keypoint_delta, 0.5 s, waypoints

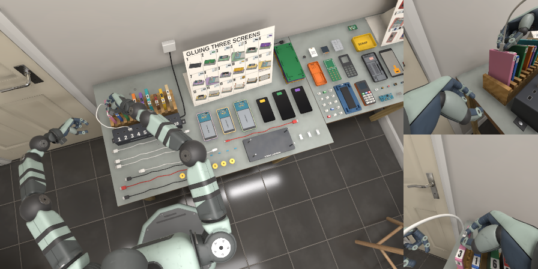R -378 1075 415, -74 65 -19, -20 5 98, 1, tips 12 30 104, 15 49 105, 6 38 52, -9 36 47. L -495 1159 345, 67 74 5, 8 0 -100, 13, tips 12 -22 104, 13 -57 106, 5 -36 62, -8 -34 56. Base. Camera 1253, 2 96 26, 100 -2 0

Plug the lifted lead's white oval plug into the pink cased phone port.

R500500500501499496499500504t500497500i499503501m500500500r500500500 L500500500t500500500i499501500m500500500r500500499 B500500500
